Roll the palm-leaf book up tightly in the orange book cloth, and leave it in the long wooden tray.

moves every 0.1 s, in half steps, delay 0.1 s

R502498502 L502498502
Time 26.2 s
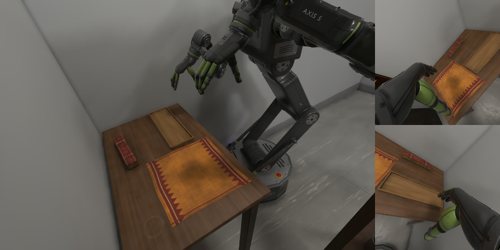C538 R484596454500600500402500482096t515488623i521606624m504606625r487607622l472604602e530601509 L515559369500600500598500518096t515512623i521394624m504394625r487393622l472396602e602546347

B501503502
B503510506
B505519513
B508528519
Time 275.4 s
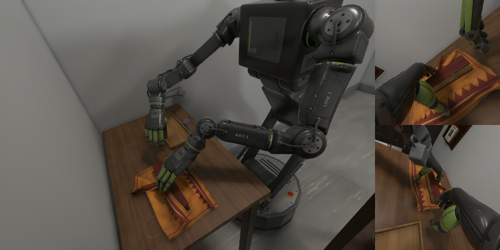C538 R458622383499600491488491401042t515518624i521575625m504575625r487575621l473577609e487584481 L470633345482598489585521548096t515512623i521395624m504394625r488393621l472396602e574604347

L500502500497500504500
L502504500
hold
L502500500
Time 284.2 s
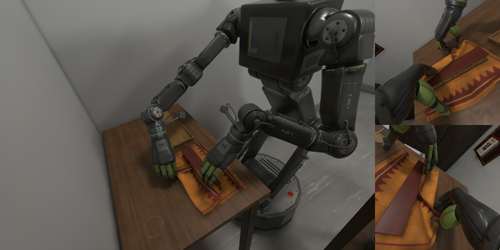C538 R467635355500600500528500404027t515526625i521568626m504568626r487568621l473571609e493577443 L508628348495599509588500548096t516512623i521394624m504394625r488393621l472396602e601613352

hold
Lm499500500
L502500502500500500500
hold
hold
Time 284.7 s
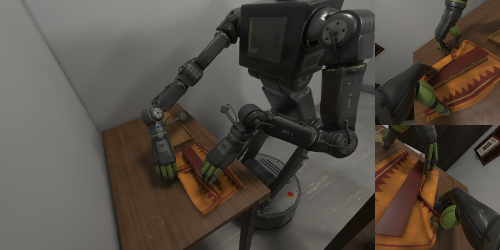C538 R467636355500600500528500404027t515526624i521568626m504568626r487568621l473571609e493578442 L508629348494599509588501547096t516513623i521394624m504393625r488393621l472396602e602613352

hold
R499496504 Lm500501500
hold
Lm500502501
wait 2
R501498504t500505500i500493500m500494500r500496500l500495500
hold
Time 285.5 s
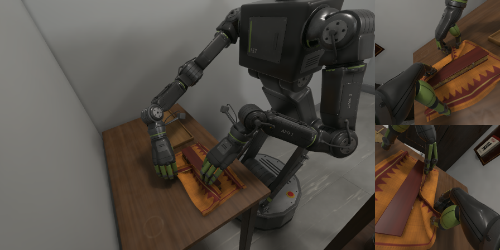C538 R467636355500600500528500404027t515526625i521568626m504568626r487568621l473571609e493577442 L508629348494599509588501547096t516513623i521394624m504393625r488393621l472396602e602613352

Rt500505500i500493500m500494500r500496500l500495500
Rt500505500i500492500m500494500r500496500l500494500 Lm499502500
Rt500504500i500493500m500494500r500496500l500494500
Rt500505500i500492499m500494499r500496500l500494500
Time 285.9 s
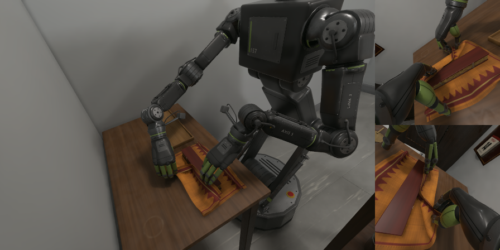C538 R467636356500600500528500404014t515532625i521560626m504561626r487564621l472565609e493578443 L508629348494599509588501547096t516513623i521394624m504393625r488393621l472396602e602613352

Rt500505500i500492499m500494499r500496500l500494500
Rt500505500i500493499m500494500r500496500l500494500
Rt500505500i500494499r500496500l500494500
Rt500505500m500495500r500496500l500494500 Lm500502501
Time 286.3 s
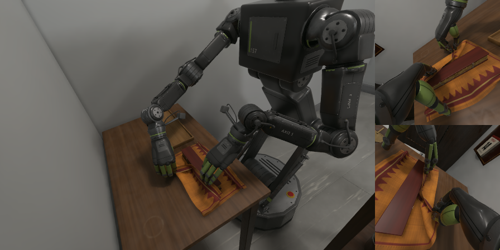C538 R467636356500600500528500404000t515537625i521551626m504553625r487559621l472557610e493578443 L508629348494599509588501547096t516513623i521394624m504393625r488393621l472396602e602613352

R502498502t500507500m500494500r500496500l501494500
Rt500508499r500496500
Rt500509499r500495500 Lm500503501
Rt500508497i500495498m500498498r500493500
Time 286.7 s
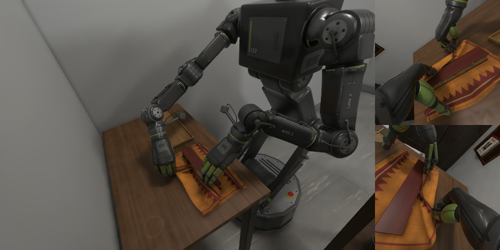C538 R467636356500600500528500404000t515539626i521551626m504548626r487554621l472550610e493578443 L508629348494599509588501547096t516513623i521394624m504393625r488393621l472396602e602613352

Rt501513495i499492497m500497497
Rt501518494i499489496m501495497
hold
hold
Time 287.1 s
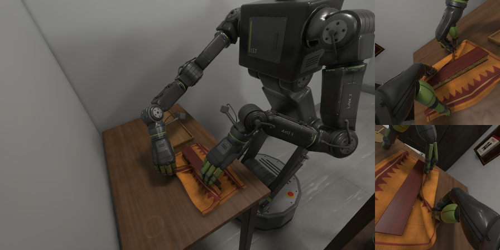C538 R467636356500600500528500404000t515540626i521551626m504548625r487547621l473549610e493578443 L508629348494599509588501547096t516513623i521394624m504394625r488393621l472396602e602613352

hold
Lm499503500
Rt501518493i498489495
R502496502t501520493i498488495m500494497
R502494502500502500500
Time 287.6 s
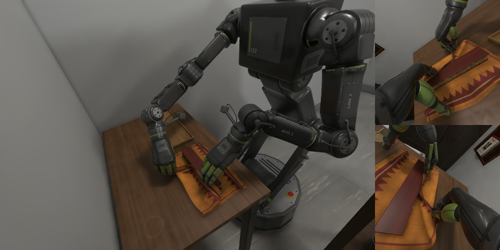C538 R467636356500600500528500404000t515541626i521552626m504548626r487547621l473549610e493578443 L508629348494599509588501547096t516513623i521394624m504394625r488393621l472396602e602613352

R501488504500504500500 Lm500502501
R501484504500506500500
R503478507500510498500
R504472509500514498500
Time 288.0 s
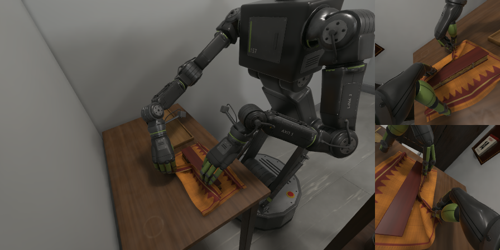C538 R467633356500600500524500403000t515542626i521552626m504548626r487547621l473549610e492578444 L508629348494599509588501547096t516513623i521394624m504394625r488393621l472396602e602613352

R504470511498518498500e484500531
R506468511498522498500
R506468513500524498500
R507472516499526496500
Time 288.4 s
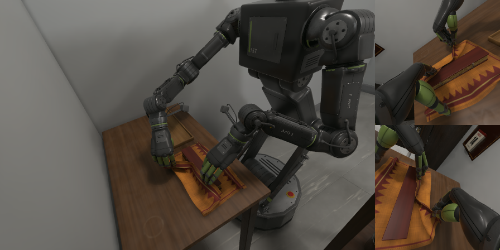C538 R468627358502600499509499400000t515542626i521552626m504548626r487547621l473549610e489578451 L508629348494599509588501547096t516513623i521394624m504394625r488393621l472396602e602613352

R509474518499528496500
R511478518498530498500
R513484517498532498500
R513490519497534495500
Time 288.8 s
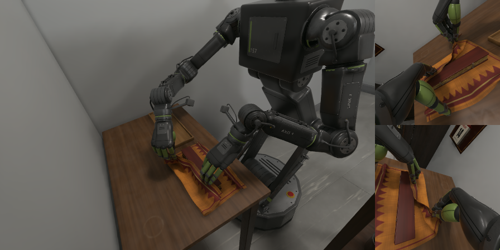C538 R470622361504600498487498401000t515542626i521552626m504548626r487547621l473549610e488580458 L508629348494599509588501547096t516513623i521394624m504394625r488393621l472396602e602613352

R513496519497534495500 Lm500502500
R515498519496534497500
R517500520496534497500
R517498520496534497500
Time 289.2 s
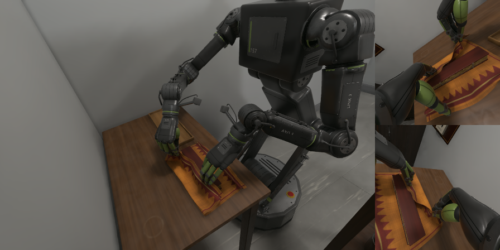C538 R472621365505600494462496408000t515542626i521552626m504548626r487547621l473549610e489585464 L508629348494599509588501548096t516513623i521394624m504394625r488393621l472396602e602613352

R517498518496534497500
R517500518494534499500 Lm500502501
R517502516494530499500
R517506516494526501500
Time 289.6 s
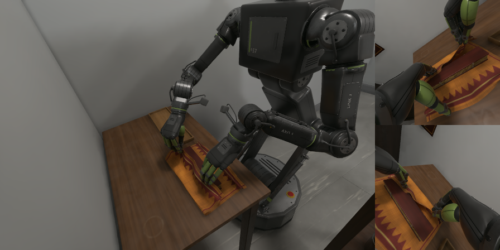C538 R476622369505599489439494421000t515542626i521552626m504548626r487547621l473549610e492590468 L508629348494599509588501548096t516513623i521394624m504394625r488393621l472396602e602613352

R516508513495522503500
R512510511498518502500
R509508506498514502500e508508502
R507504504498508502500
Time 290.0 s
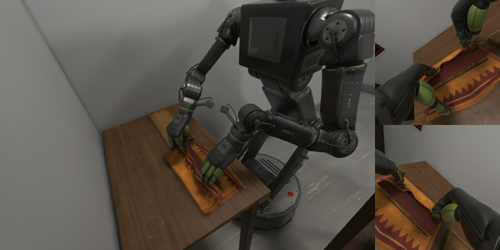C538 R479624371501599485427491432000t514542626i521552626m504548626r487547621l473549610e497595470 L508629348494599509588501548096t516513623i521394624m504394625r488393621l472396602e602613352

R503502505500504502500
R503502505500504500500
R504500503500502500500
R502498500
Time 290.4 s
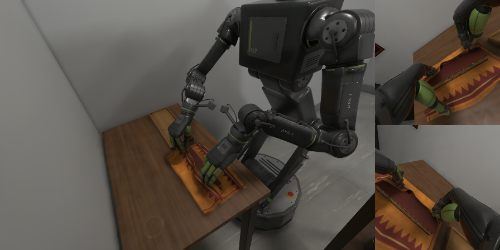C538 R479625371500599484425490435000t514542626i521552626m504548626r487547621l473549610e497596471 L508629348494599509588501548096t516513623i521394624m504394625r488393621l472396602e602613352

hold
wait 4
R501498504
R503498507498502502500 L503500505
R505498507497504504500 L507500505
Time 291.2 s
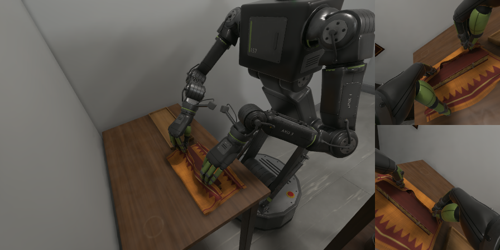C538 R479625371500599484425489435000t514542626i521552626m504548626r487547621l473549610e497596471 L508629348494599509588501548096t516513623i521394624m504394625r488393621l472396602e602613352

R508500510497506504500 L509500506
R510502512497506504500 L509500506
R508504512495504503500 L509500506
R506502509495504505500 L509500506
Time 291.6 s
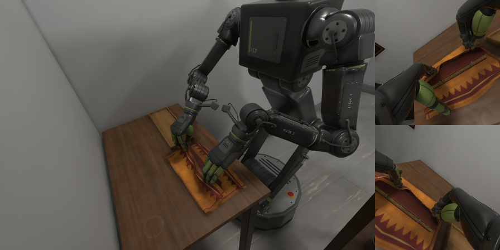C538 R481625373496598482423486438000t514542626i521552626m504548626r487547621l473549610e499598472 L509629349494599509588501548096t516513623i521394624m504392625r488393621l472396602e603613353

R506504509497504505500 L509500506
R508506510497504504500 L509500506m500504501
R509506508497504504500 L511500506
R507508505 L511500506
